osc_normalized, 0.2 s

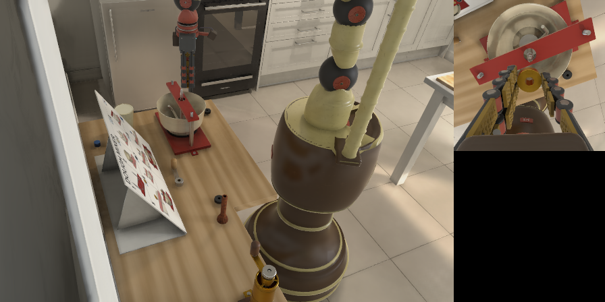R 540 31 231, -1 -1 -100, 17 -99 0, 34. Base. Camera 344 1164 912, 3 -75 -66, -99 -10 7

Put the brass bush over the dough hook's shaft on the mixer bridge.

[0.096, 0.007, -0.017, 0.000, 0.000, 0.000, 1.00, 0.000, 0.000, 0.000]
